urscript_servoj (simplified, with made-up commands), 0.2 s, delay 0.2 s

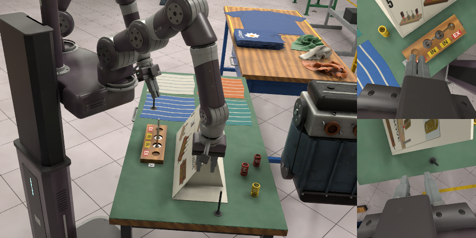R joints 84 57 -16 120 -159 -28 32, 135 -536 1016, 15 16 -98, 70 -71 -1, 32. L joints -21 18 65 83 87 31 -153, 351 -45 996, 0 -54 -84, -100 1 0, 6. Torso joints 876. Base. Camera -600 -1136 1732, 61 61 -51, 73 -68 6
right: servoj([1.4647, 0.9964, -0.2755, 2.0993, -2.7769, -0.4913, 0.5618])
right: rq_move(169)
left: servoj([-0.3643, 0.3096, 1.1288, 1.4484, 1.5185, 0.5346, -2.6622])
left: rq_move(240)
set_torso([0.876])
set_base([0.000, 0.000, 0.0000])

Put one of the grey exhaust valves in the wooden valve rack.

right: servoj([1.4376, 1.2077, -0.2864, 1.7959, -2.7702, -0.6155, 0.6009])
left: servoj([-0.4916, 0.4713, 1.1832, 1.2555, 1.6883, 0.5089, -2.7119])
left: rq_move(246)
set_torso([0.873])
set_base([0.000, 0.000, -0.0002])
